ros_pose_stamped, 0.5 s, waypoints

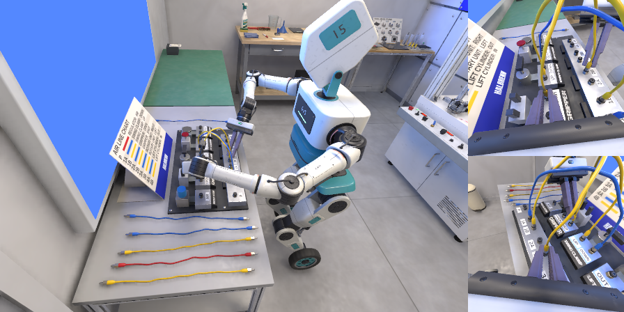R 456 7 79, 37 62 -69, 86 -50 0, 13. L 602 94 83, 0 -72 -70, -100 1 0, 11. Base. Camera 587 862 816, -13 -75 -65, -99 12 6
right_pose: {position: {x: 0.4564, y: 0.0071, z: 0.0792}, orientation: {x: -0.797, y: -0.458, z: -0.341, w: 0.194}}
right_gripper: {position: 0.0126}
left_pose: {position: {x: 0.6019, y: 0.0938, z: 0.0827}, orientation: {x: 0.648, y: -0.654, z: 0.276, w: 0.276}}
left_gripper: {position: 0.0112}
base: {forward: 0.0000, left: 0.0000, turn_left: 0.000}

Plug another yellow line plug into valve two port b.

right_pose: {position: {x: 0.4571, y: 0.0065, z: 0.0803}, orientation: {x: -0.802, y: -0.459, z: -0.332, w: 0.192}}
right_gripper: {position: 0.0245}
left_pose: {position: {x: 0.6013, y: 0.0945, z: 0.0839}, orientation: {x: 0.652, y: -0.655, z: 0.268, w: 0.273}}
left_gripper: {position: 0.0242}
base: {forward: 0.0000, left: -0.0001, turn_left: 0.000}
